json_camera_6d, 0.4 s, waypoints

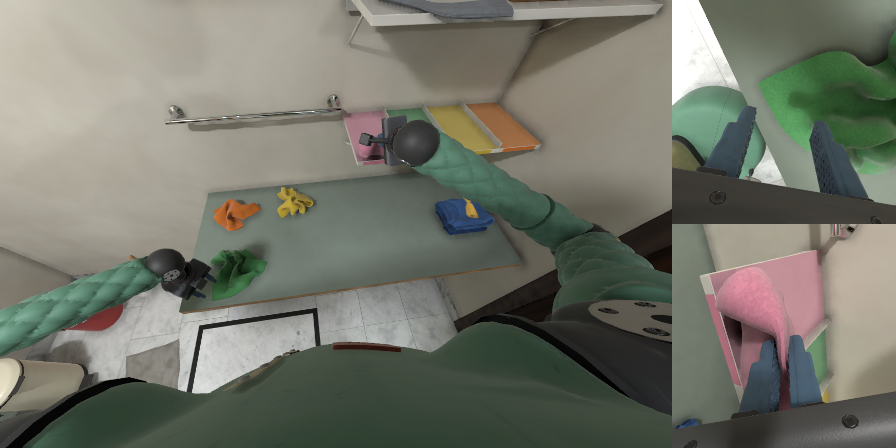R 134 -243 644, -13 -39 91, -16 -90 -40, 9. L -442 219 769, 5 53 85, 39 -79 47, 46. Base. Head -9 54. Camera 1602, 0 -58 -82
{"right": {"position": [0.134, -0.243, 0.644], "rotation": [-0.979, 0.199, -0.054, -0.161, -0.901, -0.404], "gripper": 0.009}, "left": {"position": [-0.442, 0.219, 0.769], "rotation": [-0.918, -0.313, 0.243, 0.394, -0.790, 0.470], "gripper": 0.046}, "base": [0.000, 0.000, 0.000], "head": [-0.151, 0.949]}

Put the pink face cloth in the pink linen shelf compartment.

{"right": {"position": [0.144, -0.317, 0.637], "rotation": [-0.988, 0.131, -0.083, -0.075, -0.874, -0.480], "gripper": 0.005}, "left": {"position": [-0.442, 0.218, 0.769], "rotation": [-0.918, -0.313, 0.243, 0.394, -0.790, 0.470], "gripper": 0.046}, "base": [0.000, 0.000, 0.000], "head": [-0.152, 0.947]}
